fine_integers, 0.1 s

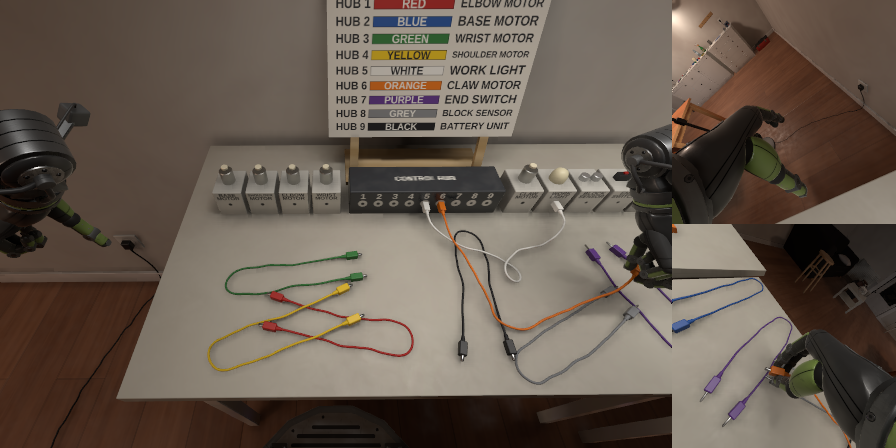R 373 -531 68, 2 -4 -100, -89 -45 0, 6, tips 15 35 125, 25 56 126, 5 56 126, -10 41 57, -21 41 52. L 382 425 147, 3 0 -100, -1 -100 0, 96, tips 15 12 123, 23 -106 124, 6 -106 125, -10 -40 66, -21 -39 60. Base. Head 0 52. Camera 97 0 553, 62 0 -79, 0 -100 0
37306,-53147,6839,26563,-16304,665,631,1464,3474,12469,2455,5571,12594,549,5640,12555,-955,4056,5720,-2144,4059,5196,38205,42535,14731,-31411,162,-491,9600,1506,1226,12300,2327,-10557,12428,596,-10614,12531,-976,-3984,6610,-2147,-3899,5987,0,0,0,-4,9059

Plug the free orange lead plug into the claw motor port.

38222,-51391,8531,28183,-13165,945,0,1764,6074,11469,2055,4171,12094,549,4340,11955,-1057,4146,5653,-2139,4143,5141,38211,42533,14767,-31416,162,-501,9600,1501,1195,12310,2312,-10563,12425,599,-10616,12531,-978,-3989,6591,-2130,-3899,5984,3,-7,-3,-7,9058
